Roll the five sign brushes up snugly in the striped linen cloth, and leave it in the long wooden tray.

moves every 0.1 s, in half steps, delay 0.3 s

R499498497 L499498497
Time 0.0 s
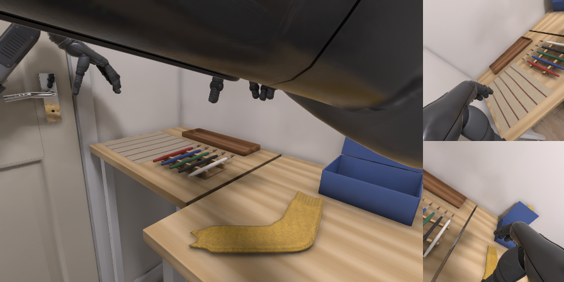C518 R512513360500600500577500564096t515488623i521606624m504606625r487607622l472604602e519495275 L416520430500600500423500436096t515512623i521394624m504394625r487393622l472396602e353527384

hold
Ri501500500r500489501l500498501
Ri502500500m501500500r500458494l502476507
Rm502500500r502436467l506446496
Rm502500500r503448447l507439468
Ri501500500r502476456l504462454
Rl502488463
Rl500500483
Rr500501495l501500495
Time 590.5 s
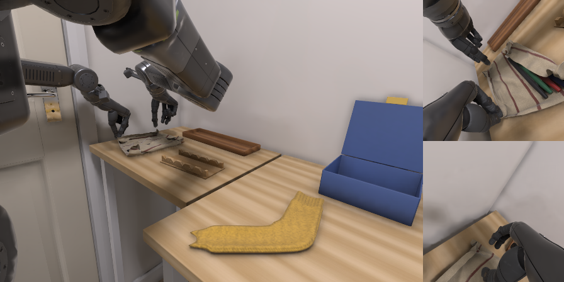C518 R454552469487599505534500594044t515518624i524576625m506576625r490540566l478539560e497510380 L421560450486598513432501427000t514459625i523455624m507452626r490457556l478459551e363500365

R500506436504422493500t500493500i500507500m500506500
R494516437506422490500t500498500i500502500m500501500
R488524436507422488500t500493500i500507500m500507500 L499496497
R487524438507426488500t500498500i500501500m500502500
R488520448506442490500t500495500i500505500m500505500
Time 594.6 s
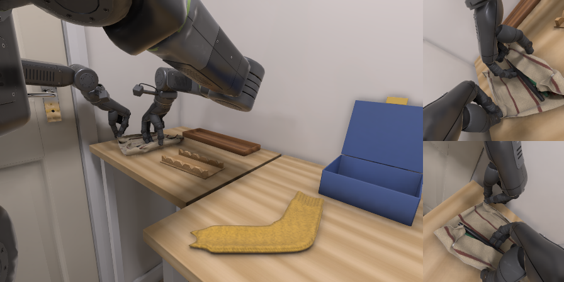C518 R453564444513598488428518567050t515515625i524580626m506579625r490540564l479540558e512508373 L421560450486598514432501427000t514459625i523455624m507452626r490457556l478459551e363500365

Rt500498501i500499500m500500501r500499503l500500502
Rl500500502
Rr500499503
Rt500499500r500500502l500500502
Rr500501501
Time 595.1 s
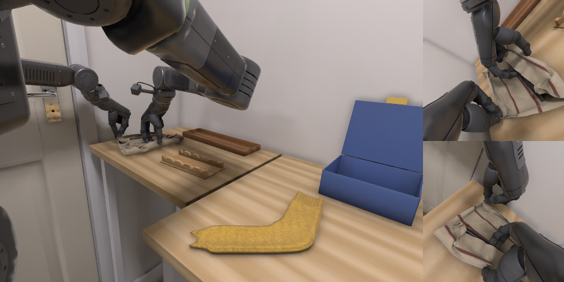C518 R453563444515598486428520567044t515518624i524577625m506577625r490540561l479540555e511508374 L421560449486598514432501427000t514459625i523455624m507452626r490457556l478459551e363500365

Rr500501501
Rr500501501
Rt500499500i500501500m500501500l501499501
hold
R498494499502500501500t500497500i500503500m500503500
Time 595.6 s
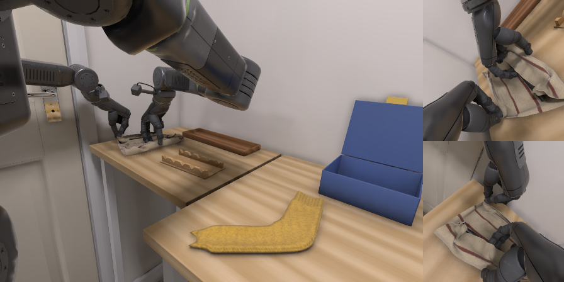C518 R453564444515598486428520567047t515516625i524578625m506578626r490540565l478540559e511508374 L421560449486598513432501427000t514459625i523455624m507452626r490457556l478459551e363500365

R498492499
R498488499502500504500t500496500i500504500m500504500
R499484497504500505500
R499476497507500507500
R499466497510500511500
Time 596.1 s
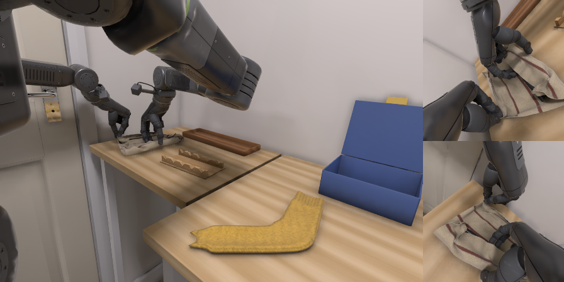C518 R453563444514598487428519567052t515513625i524580625m506581626r490540566l479539560e511508374 L421560450486598513432501427000t514459625i523455624m507452626r490457556l478459551e363500365

R499460502512508515500
R501460510509520515500e522490488
R501464524508538514500t500501500i500499500m500498500e512490496
R504466538503554514500
R505472545500566514500t501502500m500499500
